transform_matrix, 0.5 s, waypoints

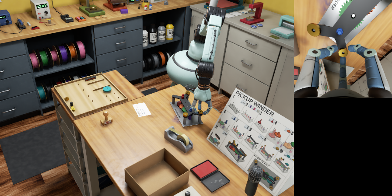R 173 -566 885, -1 2 -100, 55 83 1, 32, tips 0 -24 146, 21 12 147, -21 12 147. Base. Camera 532 -1816 1824, -40 73 -56, 87 49 1
matrix: -0.832 0.554 -0.005 0.173 0.554 0.832 0.018 -0.566 0.014 0.012 -1.000 0.885; gripper: 0.032; thumb: 0.000 -0.024 0.146; index: 0.021 0.012 0.147; middle: -0.021 0.012 0.147
base: 0.000 0.000 0.000

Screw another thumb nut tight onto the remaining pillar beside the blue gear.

matrix: -0.999 0.036 -0.008 0.174 0.036 0.999 0.019 -0.566 0.009 0.019 -1.000 0.886; gripper: 0.031; thumb: 0.000 -0.024 0.147; index: 0.020 0.012 0.147; middle: -0.021 0.011 0.147
